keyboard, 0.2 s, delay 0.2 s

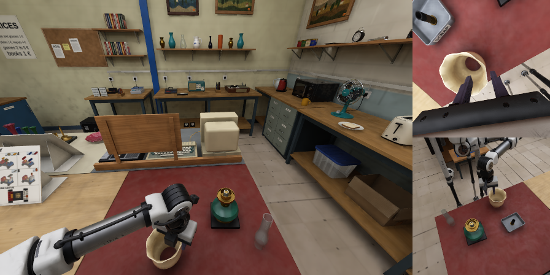R -97 540 259, -10 99 6, 94 12 -31, 40. Base. Camera 1499, 0 49 87, 100 0 0

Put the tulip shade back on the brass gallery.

> a1 f7 z3
